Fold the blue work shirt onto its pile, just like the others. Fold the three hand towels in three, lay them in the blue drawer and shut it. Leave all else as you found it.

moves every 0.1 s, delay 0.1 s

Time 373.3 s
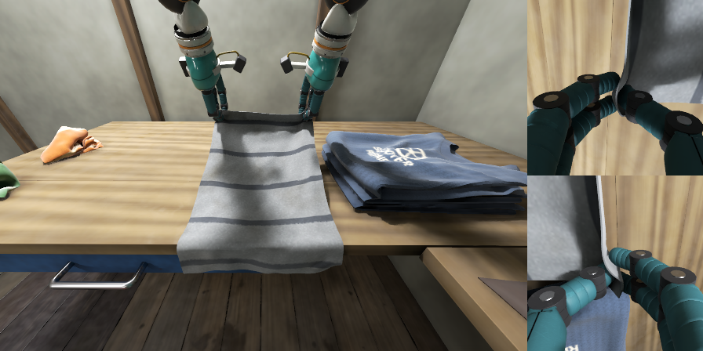C532 R527526367496587550500450587000t500495646i512503647m488503647e571443282 L472526366505587550500550413000t500507647i512496648m488497648e429441283 E500532

R501508511503500500500 L499509512
R501503505 L499504507502500501500
R501501502501500499500
hold
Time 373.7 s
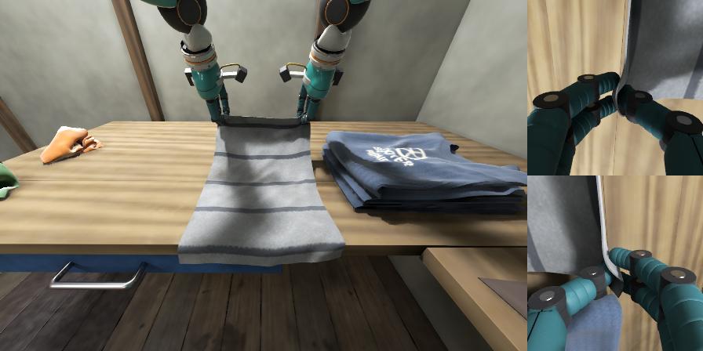C532 R528529371496585553500447585000t500495646i512503647m488503647e569448284 L472529371504585553499553415000t500507647i512496648m488497648e432446284 E500532

hold
hold
hold
hold
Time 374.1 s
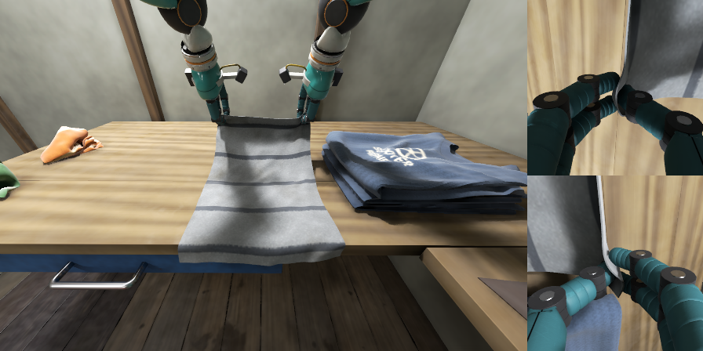C532 R528529371496584553500447584000t500495646i512503647m488503647e568448284 L472529371504585553499553415000t500507647i512496648m488497648e432446284 E500532

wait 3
R500499502 L499499503
R500498504501500501500 L499498505501500499500
R500498505 L500498506
R500498505501500500500 L499498505
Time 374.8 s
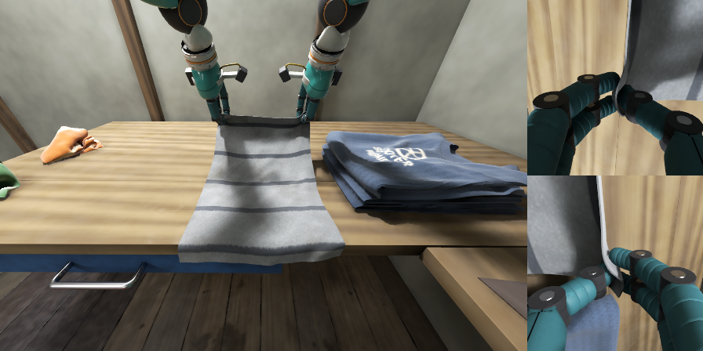C532 R527529372496584554500446584000t500495646i512503647m488503647e568448284 L472529372505584554499554416000t500507647i512496648m488497648e432446285 E500532

R499499503 L499499503
hold
L500500500
R501499500
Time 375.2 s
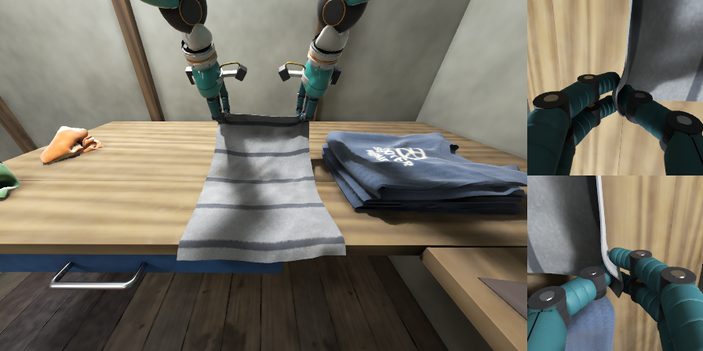C532 R527528373496584555500445584000t500495646i512503647m488503647e568449284 L472529373505584554500554416000t500507647i512496648m488497648e432447285 E500532

hold
hold
hold
hold
R500501495 L500501496
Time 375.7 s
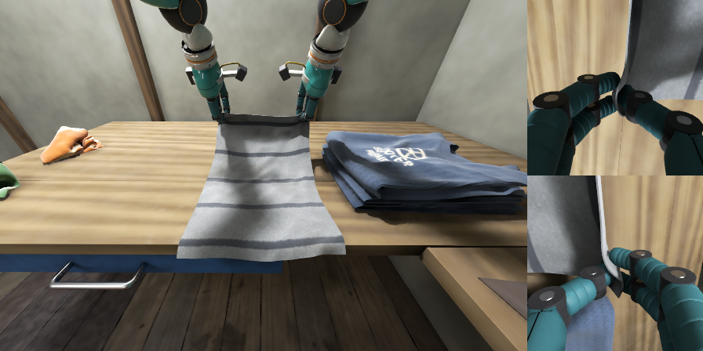C532 R527528373496584555500445584000t500495646i512503647m488503647e568449284 L472529373505584554500554416000t500507647i512496648m488497648e432447285 E500532

R500503490499500500500 L500502491499500500500
R500504485498500500500 L500504485
R500505481497500500500e505490497 L500506482498499500500
R500506480497500500500e505489497 L501506481497499500500
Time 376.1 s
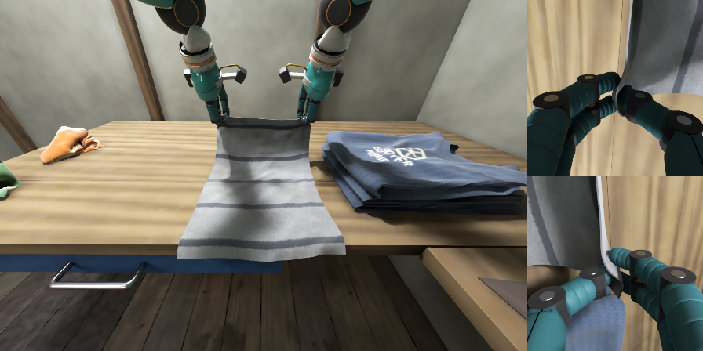C532 R527530368496585553500447585000t500495646i512503647m488503647e569447284 L472530368505585553500553415000t500507647i512496648m488497648e431445284 E500532

R500506480497500500500e505491497 L500505481497500500500
R500507480497500500500e505492497 L500506481
R500505480 L500505481498500500500
R500508479498500500500 L500508479
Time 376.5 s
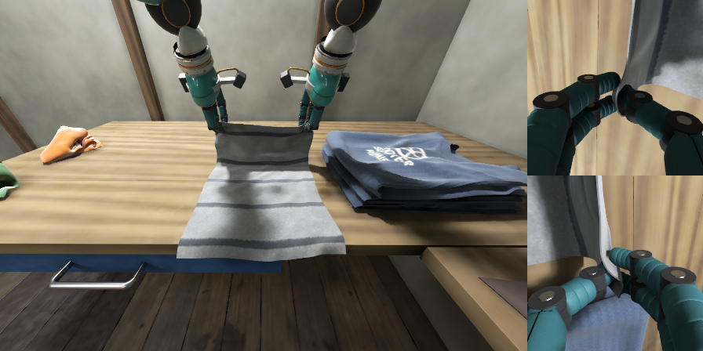C532 R527532359496587550500450587000t500495646i512503647m488503647e571442282 L472532360505586550500550414000t500507647i512496648m488497648e429441283 E500532

R500506481498500500500 L500506480498500500500e491498498
R501508481498500500500 L500508481498500500500e491501498
R500509481498500500500 L500510481498500500500
R500510482498500500500 L501510482
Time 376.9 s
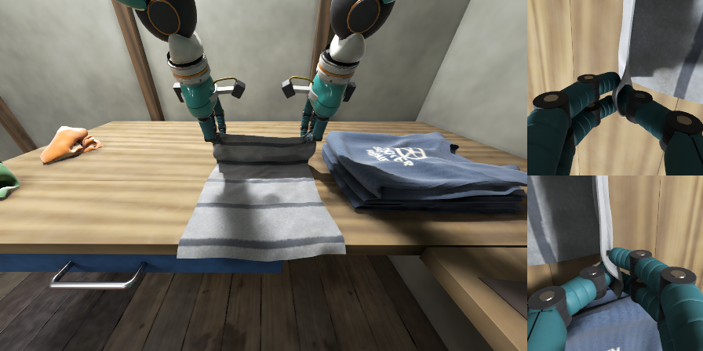C532 R527536350495588548500452588000t500495646i512503647m488503647e573440281 L472536351505588548500548412000t500507647i512496648m488497648e427440282 E500532

R501513482 L500513483498500500500
R501514483499500500500 L500514484e494507501
R500514484499500500500 L499514484e490511502
R500515485498500500500 L499515485499500500500e492511502
